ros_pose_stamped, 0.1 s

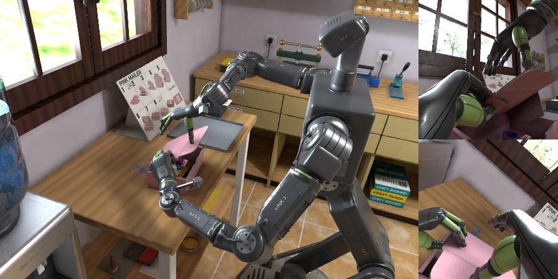R 526 46 1021, 15 6 -99, 99 5 16, 96, tips 15 -10 124, 21 104 125, 4 104 125, -13 104 121, -28 103 103. L 534 87 950, 18 -92 -34, -62 16 -77, 2, tips 14 -39 124, 22 -55 125, 4 -56 124, -13 -55 122, -27 -57 109. Base. Camera 141 1022 1644, 22 -83 -52, -96 -29 5
right_pose: {position: {x: 0.5263, y: 0.0463, z: 1.0206}, orientation: {x: 0.685, y: 0.724, z: 0.076, w: 0.035}}
right_gripper: {position: 0.0960}
right_thumb: {thumb_x: 0.0147, thumb_y: -0.0096, thumb_z: 0.1238}
right_index: {index_x: 0.0212, index_y: 0.1040, index_z: 0.1248}
right_middle: {middle_x: 0.0043, middle_y: 0.1040, middle_z: 0.1251}
right_ring: {ring_x: -0.0129, ring_y: 0.1043, ring_z: 0.1211}
right_little: {little_x: -0.0279, little_y: 0.1031, little_z: 0.1029}
left_pose: {position: {x: 0.5341, y: 0.0872, z: 0.9502}, orientation: {x: 0.321, y: -0.752, z: 0.563, w: 0.121}}
left_gripper: {position: 0.0018}
left_thumb: {thumb_x: 0.0141, thumb_y: -0.0388, thumb_z: 0.1235}
left_index: {index_x: 0.0220, index_y: -0.0554, index_z: 0.1249}
left_middle: {middle_x: 0.0039, middle_y: -0.0558, middle_z: 0.1237}
left_ring: {ring_x: -0.0127, ring_y: -0.0555, ring_z: 0.1219}
left_little: {little_x: -0.0271, little_y: -0.0567, little_z: 0.1085}
base: {forward: 0.0000, left: 0.0000, turn_left: 0.000}

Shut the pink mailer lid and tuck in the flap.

right_pose: {position: {x: 0.5190, y: 0.0463, z: 1.0105}, orientation: {x: 0.683, y: 0.723, z: 0.088, w: 0.047}}
right_thumb: {thumb_x: 0.0148, thumb_y: -0.0110, thumb_z: 0.1232}
right_index: {index_x: 0.0211, index_y: 0.1032, index_z: 0.1248}
right_middle: {middle_x: 0.0044, middle_y: 0.1049, middle_z: 0.1248}
right_ring: {ring_x: -0.0129, ring_y: 0.1045, ring_z: 0.1211}
right_little: {little_x: -0.0279, little_y: 0.1033, little_z: 0.1030}
left_pose: {position: {x: 0.5342, y: 0.0881, z: 0.9478}, orientation: {x: 0.320, y: -0.754, z: 0.561, w: 0.117}}
left_gripper: {position: 0.0000}
left_thumb: {thumb_x: 0.0162, thumb_y: -0.0679, thumb_z: 0.1094}
left_index: {index_x: 0.0202, index_y: -0.0427, index_z: 0.1199}
left_middle: {middle_x: 0.0043, middle_y: -0.0489, middle_z: 0.1207}
left_ring: {ring_x: -0.0120, ring_y: -0.0503, ring_z: 0.1198}
left_little: {little_x: -0.0271, little_y: -0.0566, little_z: 0.1085}
